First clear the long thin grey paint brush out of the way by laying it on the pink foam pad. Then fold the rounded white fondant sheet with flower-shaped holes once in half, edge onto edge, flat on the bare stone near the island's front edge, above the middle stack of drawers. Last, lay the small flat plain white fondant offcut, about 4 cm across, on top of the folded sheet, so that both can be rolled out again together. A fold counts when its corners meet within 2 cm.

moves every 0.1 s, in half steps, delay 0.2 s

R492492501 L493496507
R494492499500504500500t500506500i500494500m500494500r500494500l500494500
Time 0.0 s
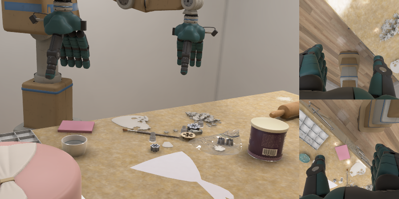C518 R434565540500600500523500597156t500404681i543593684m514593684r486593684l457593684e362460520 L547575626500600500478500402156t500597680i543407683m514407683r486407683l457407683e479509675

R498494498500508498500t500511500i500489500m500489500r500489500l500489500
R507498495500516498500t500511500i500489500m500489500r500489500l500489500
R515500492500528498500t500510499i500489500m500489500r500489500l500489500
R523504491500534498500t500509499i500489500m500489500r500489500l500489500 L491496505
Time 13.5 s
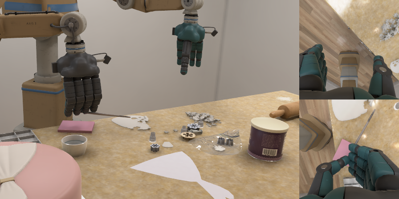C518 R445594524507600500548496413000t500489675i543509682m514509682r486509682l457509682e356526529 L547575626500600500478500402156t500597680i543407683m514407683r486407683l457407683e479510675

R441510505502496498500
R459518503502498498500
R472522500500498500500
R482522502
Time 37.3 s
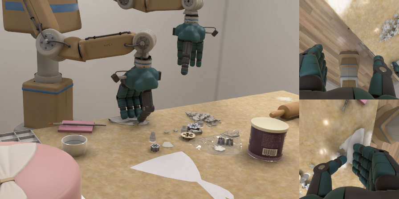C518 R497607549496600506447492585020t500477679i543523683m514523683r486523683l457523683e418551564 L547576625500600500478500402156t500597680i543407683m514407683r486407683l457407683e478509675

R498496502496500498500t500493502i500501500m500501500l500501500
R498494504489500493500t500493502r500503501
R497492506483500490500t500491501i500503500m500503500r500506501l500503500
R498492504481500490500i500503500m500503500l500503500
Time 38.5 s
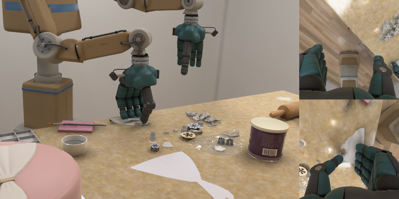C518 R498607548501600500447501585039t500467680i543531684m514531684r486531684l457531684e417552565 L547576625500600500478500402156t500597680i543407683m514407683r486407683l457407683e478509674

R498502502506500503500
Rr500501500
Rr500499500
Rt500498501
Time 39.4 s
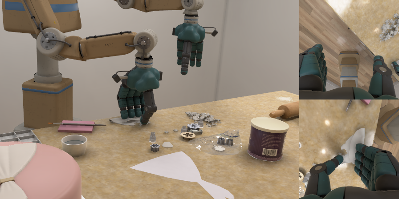C518 R498607547498600504447495585037t500468680i543531684m514531684r486531684l457531684e419551563 L547576626500600500478500402156t500597680i543407683m514407683r486407683l457407683e479509674

R495508507496500499500t500497502
Rt500497501
R496508503t500500501i500499500m500499500r500499500l500499500
R498510502t500504499i500498500m500498500r500498500l500498500
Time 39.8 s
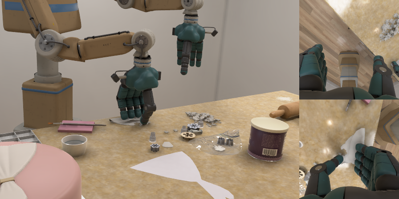C518 R498607548499600501447499585038t500467681i543530684m514530684r486530684l457530684e418552565 L547576626500600500478500402156t500597680i543407683m514407683r486407683l457407683e479509674

R498508500t500509497i500496499m500496499r500496499l500496499
R500508498t500515495i500493498m500493498r500493498l500493498
Rt500521493i500490497m500490497r500490497l500490497
R498506498t500522492i500490497m500490497r500490497l500490497
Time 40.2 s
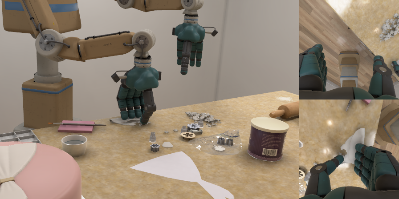C518 R499607547499600502447498585032t500471679i543528683m514528683r486528683l457528683e418552564 L547576626500600500478500402156t500597680i543407683m514407683r486407683l457407683e479509674

R498504498500500498500i500491498m500491498r500491498l500491498
Rt500509497
Rt500502500i500496500m500496500r500496500l500496500
Rt500497503i500499501m500499501r500499501l500499501
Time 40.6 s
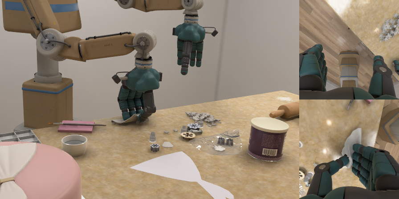C518 R499608547498600503447497585006t500488673i543520681m514520681r486520681l457520681e419551564 L547576625500600500478500402156t500597680i543407683m514407683r486407683l457407683e479509674

Rt500494504i500500501m500500501r500500501l500500501
Rt500493504i500501501m500501501r500501501l500501501
Rt500493503i500501501m500501501r500501501l500501501
Ri500501501m500501501r500501501l500501501
R496504501t500496502i500501501m500501501r500501501l500501501
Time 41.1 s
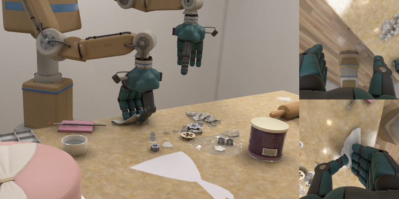C518 R499607547498600503447497585011t500483677i543520682m514520682r486520682l457520682e419551564 L547576625500600500478500402156t500597680i543407683m514407683r486407683l457407683e479509674

Rt500496502
Ri500502501m500502501r500502501l500502501
hold
R496506501502502500500t500496501i500503501m500503501r500503501l500503501
Rt500494501i500503501m500503501r500503501l500503501
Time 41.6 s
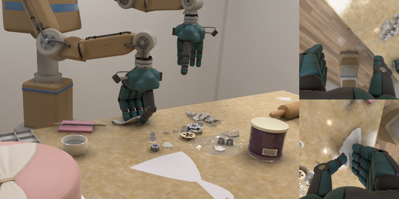C518 R499607546499600502447497585016t500479679i543520683m514520683r486520683l457520683e419551564 L547576626500600500478500402156t500597680i543407683m514407683r486407683l457407683e479509674

R498506500502500500500t500489502i500509501m500508501r500509501l500508501
R498504498t500493502i500504501m500504501r500504501l500504501
R499504496t500487502i500510501m500508501r500510501l500508501
R499504496t500485501i500510500m500507500r500510500l500507500
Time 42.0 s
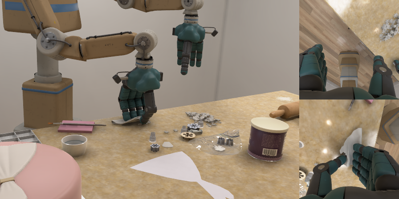C518 R500607546498600504447496585023t500476679i543525683m514525683r486525683l457525683e420550563 L547576626500600500478500402156t500597680i543407683m514407683r486407683l457407683e479509674

R499504496t500483501i500510500m500506500r500510500l500506500
R501504496t500484501i500508500r500508500
R501504496t500486501
R501502494498500500500t500488502
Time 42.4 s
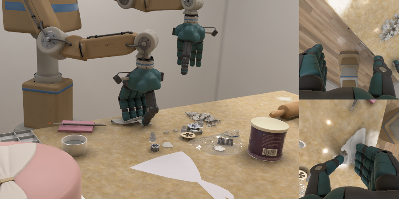C518 R500607544498600504447496585040t500467679i543532683m514532683r486532683l457532683e420549562 L547576626500600500478500402156t500597680i543407683m514407683r486407683l457407683e479509674

R501504494t500498501i500501500r500501500
R499504496t500501501i500500499r500500499
R496506499i500501500r500501500
R494506503498502500500t500497501i500502500m500502500r500502500l500502500
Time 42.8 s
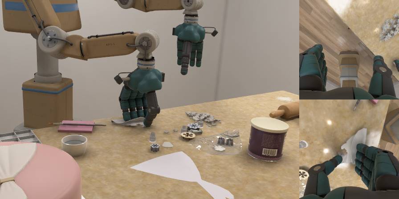C518 R501607543498600503447497585042t500466679i543533683m514533683r486533683l457533683e421549562 L547576626500600500478500402156t500597680i543407683m514407683r486407683l457407683e479509674

R491504507t500494501i500504500m500504500r500504500l500504500
R491506509500500500500m500503500l500503500
R491506511t500490501i500507500m500506500r500507500l500506500
R491506511t500489501i500508501m500506501r500508501l500505501
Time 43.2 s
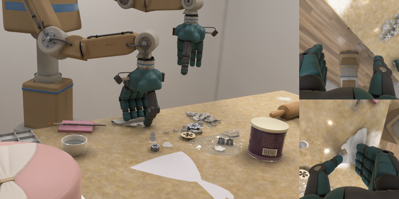C518 R501607543499600502447498585043t500465679i543534683m514534683r486534683l457534683e420549562 L547576625500600500478500402156t500597680i543407683m514407683r486407683l457407683e479509674

R491506509t500489501i500508501m500506501r500508501
Rt500489501i500508501m500506501r500508501
Rt500489501m500506501
R493506505i500508501m500506501r500508501
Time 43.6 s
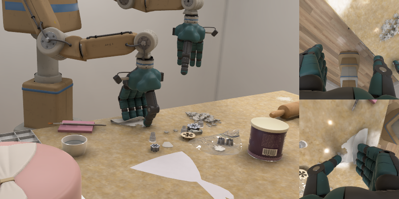C518 R500607544499600502447498585051t500461679i543537683m514537683r486537683l457537683e420550563 L547576626500600500478500402156t500597680i543407683m514407683r486407683l457407683e478509674

Rt500490502
Rt500494501m500502500
Rt500496501m500499500
Rt500497501l500498500
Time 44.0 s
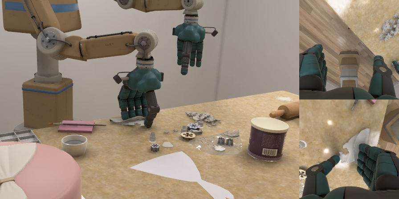C518 R500607545499600502447497585061t500455680i543541684m514541684r486541684l457541684e420550563 L547576626500600500478500402156t500597680i543407683m514407683r486407683l457407683e478509674

R496506503t500499501i500501501m500498500r500501501
R493500505t500504500i500496500m500495500r500496500l500495500
R491490507t500505500i500495500r500495500
R493480509i500495500m500494500r500495500l500494500
R495470507t500507500i500494500m500494500r500494500l500494500
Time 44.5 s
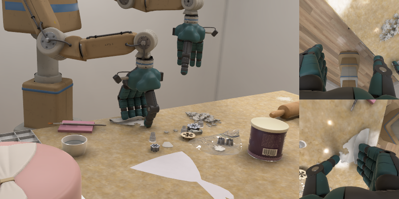C518 R500607545498600502448497585056t500456681i543538684m514538684r486538684l457538684e419550563 L547576625500600500478500402156t500597680i543407683m514407683r486407683l457407683e479509674

R495474505i500494500m500494500r500494500l500494500
R498482502t500507500i500494500m500494500r500494500l500494500
R500490498i500494500m500494500r500494500l500494500
R502494496t500507500i500494500m500494500r500494500l500494500
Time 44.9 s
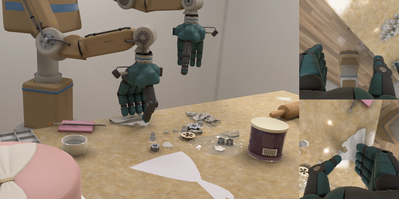C518 R499602546499600502448497585043t500462681i543531684m514531684r486531684l457531684e419550562 L547575625500600500478500402156t500597680i543407683m514407683r486407683l457407683e478509675

R502498498i500494500m500494500r500494500l500494500
R500500500t500507500i500494500m500494500r500494500l500494500
R498502502t500506500i500495500m500495500r500495500l500495500
R498506502t500507500i500495500m500495500r500495500l500495500
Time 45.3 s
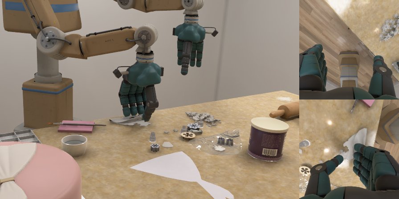C518 R500603544499600503448497585030t500469681i543524684m514524684r486524684l457524684e420549562 L547576625500600500478500402156t500597680i543407683m514407683r486407683l457407683e478509675

R496510503i500495500m500495500r500495500l500495500
R495510505t500506500
R498510504t500506500
R500508500t500503499
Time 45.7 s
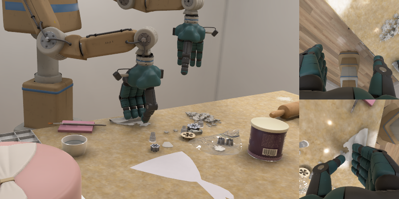C518 R500605545499600503448497585018t500475681i543518684m514518684r486518684l457518684e419550562 L547576625500600500478500402156t500597680i543407683m514407683r486407683l457407683e478509675

R500506500t500505498i500497499m500497499r500497499l500497499
Rt500502500i500499500m500499500r500499500l500499500
R498502502t500500501
Rt500502500i500499500m500499500r500499500l500499500
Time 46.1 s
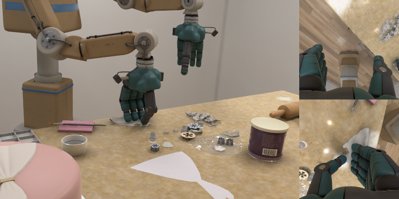C518 R500607544498600503448497585012t500479680i543517683m514517683r486517683l457517683e420550563 L547576626500600500478500402156t500597680i543407683m514407683r486407683l457407683e478509675

Rt500504498i500497499m500497499r500497499l500497499
Ri500498499m500498499r500498499l500498499
Rt500502500
R498502502i500499500m500499500r500499500l500499500
R498506502
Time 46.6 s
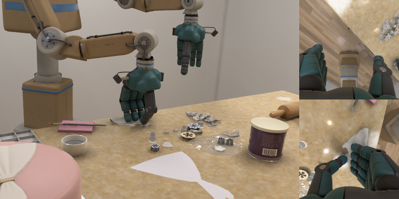C518 R500607544498600503448497585008t500482679i543516683m514516683r486516683l457515683e420550563 L547576626500600500478500402156t500597680i543407683m514407683r486407683l457407683e479509674

R498506502502500500500
hold
R496506503500500498500t500499500i500501500m500501500r500501500l500501500
R493504507t500497500i500502500m500502500r500502500l500502500
R493504509498500498500t500493501i500506501m500506501r500506501l500506501
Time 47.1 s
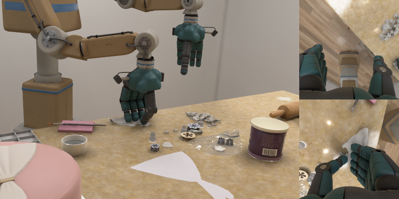C518 R500607544498600503448496585008t500482680i543516683m514516683r486516683l457516683e420549562 L547576626500600500478500402156t500597680i543407683m514407683r486407683l457407683e479509674

R493502511t500496501i500504501m500504501r500504501l500504501
R490502513t500490501i500510501m500510501r500510501l500509501
R490502513t500493501i500507501m500507501r500507501l500504501
R491502511t500487501i500513501m500513501r500513501l500509501
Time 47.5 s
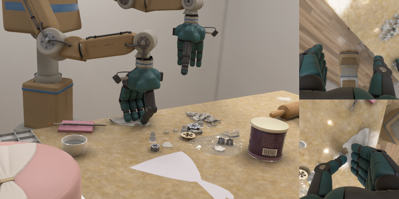C518 R500607545499600502447498585013t500479680i543518683m514518683r486518683l457518683e419551563 L547576625500600500478500402156t500597680i543407683m514407683r486407683l457407683e479509674

R493502509t500487501i500512501m500512501r500512501
R493504509500500500500t500487501i500512501m500512501r500512501
Rt500489501
Rt500491501i500508500m500508500r500508500
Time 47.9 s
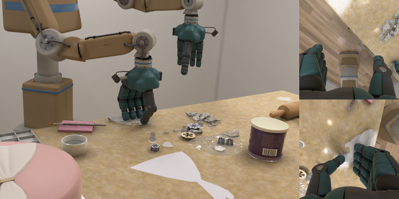C518 R499607546499600502447498585031t500470680i543527683m514527683r486527683l457527683e418551564 L547576626500600500478500402156t500597680i543407683m514407683r486407683l457407683e478509675

Rt500499500i500502500m500502500r500502500l500499500
Rt500509499i500497500m500497500r500497500l500496500
Rt500518496i500493499m500493499r500493499l500493499
R496502503t500524493i500490498m500490498r500490498l500490498
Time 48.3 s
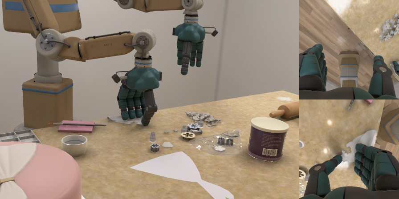C518 R499607546499600502447497585038t500465680i543530683m514530683r486530683l457530683e418551564 L547576626500600500478500402156t500597680i543407683m514407683r486407683l457407683e478509674

Rt500518494
Rt500511497
Rt500502500i500497500m500497500r500497500l500497500
Rt500497502i500499501m500499501r500499501l500499501
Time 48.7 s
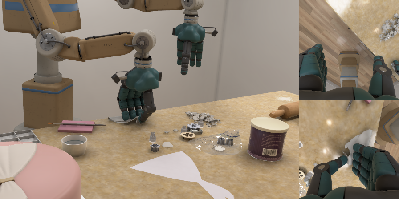C518 R499607547499600503447497585012t500484676i543522682m514522682r486522682l457522682e418551564 L547576626500600500478500402156t500597680i543407683m514407683r486407683l457407683e478509674

Rt500496503
R496500501500500500500t500495503i500501501m500501501r500501501l500501501
R493502505504500502500t500495502
R493502507t500489502i500507501m500507501r500507501l500507501
R491500509t500487502i500509501m500509501r500509501l500509501
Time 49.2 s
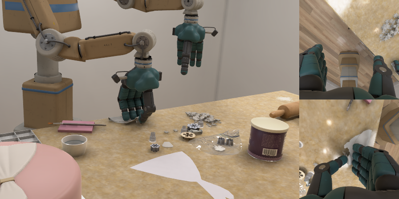C518 R499607547498600503447496585015t500480678i543521683m514521683r486521683l457521683e419551563 L547576626500600500478500402156t500597680i543407683m514407683r486407683l457407683e479509674

R491500511t500486502i500509501m500509501r500509501
R493502511t500487501i500507500m500507500r500507500
R493502509498502498500t500488501i500505500m500505500r500505500
R493502507t500489501r500501500
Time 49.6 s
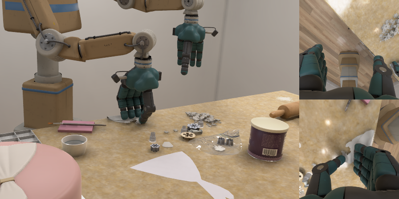C518 R498607548498600504447495585031t500472679i543529683m514529683r486529683l457529683e418552564 L547576626500600500478500402156t500597680i543407683m514407683r486407683l457407683e478509674

R493502507
Rt500495501
R495496505500500500500t500502500i500500501m500500501r500499500l500499500
R495486505498500500500t500507499i500498500m500498500r500498500l500498500
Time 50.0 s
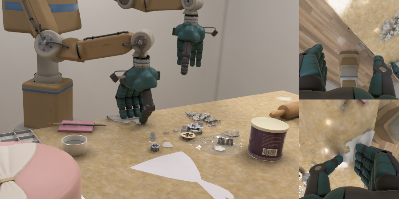C518 R497607549499600503448497585038t500466679i543530683m514530683r486530683l457530683e417553565 L547576625500600500478500402156t500597680i543407683m514407683r486407683l457407683e479509674

R491474505t500512497i500496499m500496499r500496499l500496499
R485466508t500514497i500495499m500495499r500495499l500495499
R475472509t500509498
R466482510t500496502i500501501m500501501r500501501l500501501
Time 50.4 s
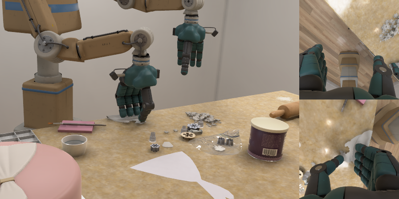C518 R496604550499600502448497585029t500473678i543528683m514528683r486528683l457528683e415553564 L547576625500600500478500402156t500597680i543407683m514407683r486407683l457407683e478509675

R463492509t500497502i500500501m500500501r500500501l500500501
R463502509t500493503
R469508506
R478508501
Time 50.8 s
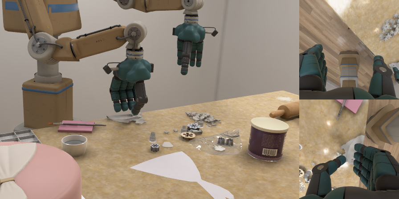C518 R489601551499600502448498585026t500475679i543527683m514527683r486527683l457527683e409556563 L547576625500600500478500402156t500597680i543407683m514407683r486407683l457407683e478509675

R488504500
R494500501
hold
hold
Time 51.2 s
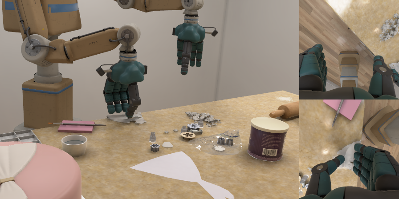C518 R486603551499600502448497585029t500471680i543526683m514526683r486526683l457526683e406557563 L547576625500600500478500402156t500597680i543407683m514407683r486407683l457407683e479509674

R496496498494508497500
R497496494489516495500
R495500495489518493500
R493504495491518495500
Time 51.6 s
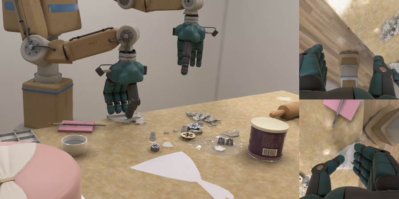C518 R485603550501600499453502588029t500471680i543526683m514526683r486526683l457526683e404558564 L547576625500600500478500402156t500597680i543407683m514407683r486407683l457407683e479509675

R494506497492512497500
R498506502494504497500
R499508504
R498506504
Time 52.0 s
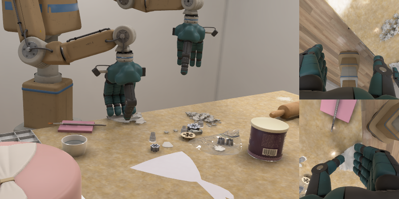C518 R485605549504600493461508592029t500471680i543526683m514526683r486526683l457526683e402560566 L547576625500600500478500402156t500597680i543407683m514407683r486407683l457407683e479509674

R498502504498496500500
R499502508498492500500i500501500
R499502510500488500500l500501500
R496500512500484500500m500501500r500501500
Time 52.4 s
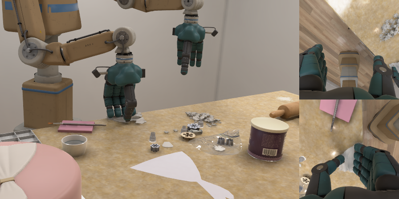C518 R485606550504600492458509590029t500471680i543526683m514526683r486526683l457526683e402560568 L547576626500600500478500402156t500597680i543407683m514407683r486407683l457407683e479509674

R496500514500484500500
R496500514500486500500
R497500510500490498500i500502501m500502501r500502501l500502501
hold
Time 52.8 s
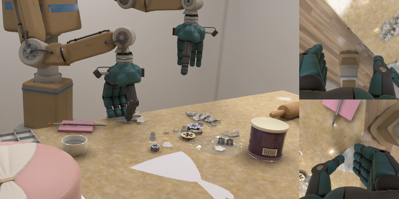C518 R485606551504600493449509585028t500471680i543525683m514525683r486525683l457525683e402561569 L547576625500600500478500402156t500597680i543407683m514407683r486407683l457407683e479509674

R498500504500500500500
Ri500502501m500502501l500502501
Rr500502501
R495502507504500502500
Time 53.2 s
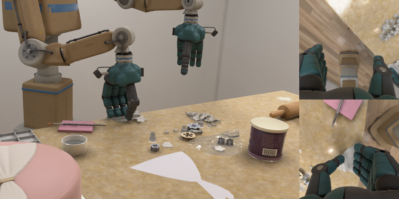C518 R485606552505600493447509585029t500471680i543526683m514526683r486526683l457526683e402561569 L547576626500600500478500402156t500597680i543407683m514407683r486407683l457407683e479509674

R493502509507502505500
R491502511507502505500
R490502513506500503500i500502500m500502500l500502500
R488502515
